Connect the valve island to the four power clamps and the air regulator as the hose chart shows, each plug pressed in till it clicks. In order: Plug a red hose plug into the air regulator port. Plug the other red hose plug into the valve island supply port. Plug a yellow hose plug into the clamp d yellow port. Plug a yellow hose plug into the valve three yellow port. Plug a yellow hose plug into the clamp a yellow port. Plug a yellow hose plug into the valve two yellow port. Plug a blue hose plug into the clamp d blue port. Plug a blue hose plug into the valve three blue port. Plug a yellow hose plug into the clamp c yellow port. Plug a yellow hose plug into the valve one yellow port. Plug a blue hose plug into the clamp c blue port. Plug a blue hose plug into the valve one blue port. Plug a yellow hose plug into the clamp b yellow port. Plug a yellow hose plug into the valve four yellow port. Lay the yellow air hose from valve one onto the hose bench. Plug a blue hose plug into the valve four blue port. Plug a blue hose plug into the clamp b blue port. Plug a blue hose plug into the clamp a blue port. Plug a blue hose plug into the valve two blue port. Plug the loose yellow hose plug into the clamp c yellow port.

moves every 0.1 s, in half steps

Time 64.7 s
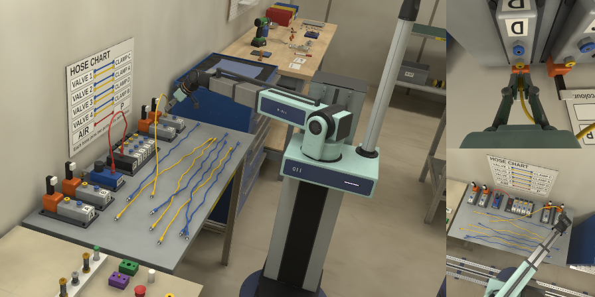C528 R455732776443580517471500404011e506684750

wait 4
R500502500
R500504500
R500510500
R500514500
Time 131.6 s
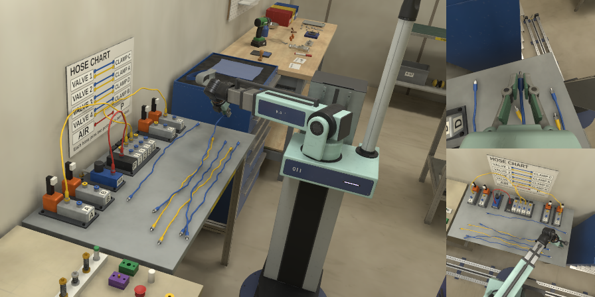C528 R526725769535575556585501447011e525681721

R468392499465542525500
R464404501467542527500
R460414501467542529500
R454426502469542531500
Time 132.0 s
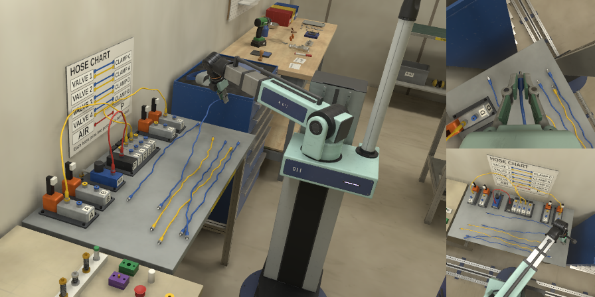C528 R520708769532589532570501428011e520660734

R450436502471542533500
R446448502473542535500
R444456504477542537500
R440466502479542539500
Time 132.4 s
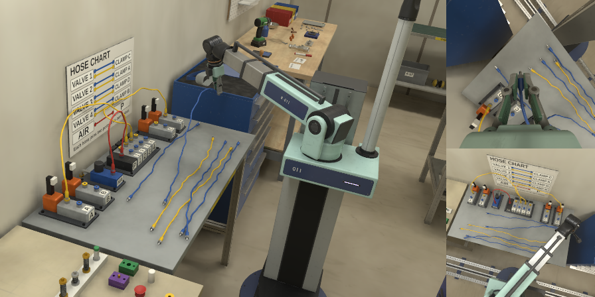C528 R511699769519598511551500414011e518648745

R436472502481542541500
R434480502483542541500
R432486502485542543500
R434494502487542542500
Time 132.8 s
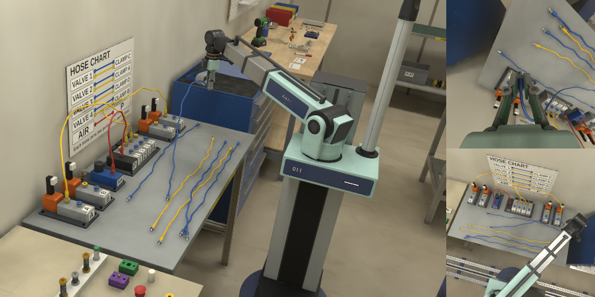C528 R500695769497600500528500404011e519643752

R434500502491542544500
R434508502493540544500
R436516502497540544500
R438526502499540544500
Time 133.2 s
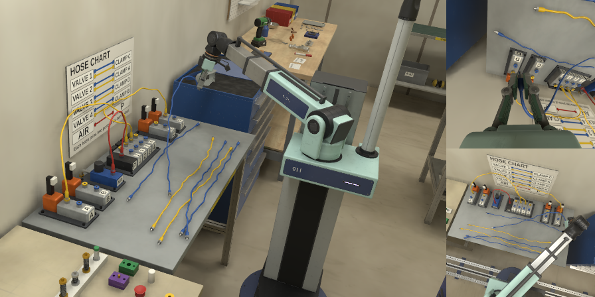C528 R489696770473596499505500400011e521646752

R440536502502542546500
R440552502506542546500
R442570502507540544500
R446600504507532534500
